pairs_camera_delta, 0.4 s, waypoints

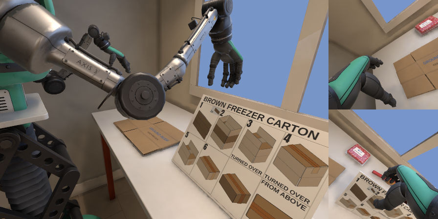R 186 -93 569, -16 96 25, 80 -2 60, 63, tips 15 8 124, 21 85 126, 4 86 125, -12 86 122, -27 89 109. L -247 -206 902, -1 94 34, -77 21 -61, 96, tips 15 12 123, 21 -106 124, 4 -106 125, -13 -107 122, -28 -104 102. Base. Camera 435, 1 -94 -34

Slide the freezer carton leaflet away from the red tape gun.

R: position x=+67 y=+46 z=-69 rotation rx=-4.7 ry=+1.4 rz=+6.6 grip=-16 thumb thumb_x=+0 thumb_y=+13 thumb_z=-1 index index_x=+0 index_y=-7 index_z=-1 middle middle_x=+0 middle_y=-5 middle_z=-1 ring ring_x=+0 ring_y=-5 ring_z=+0 little little_x=+0 little_y=-6 little_z=+0 | L: position x=+0 y=+0 z=+0 | base forward=+0 left=+0 turn_left=+0.0
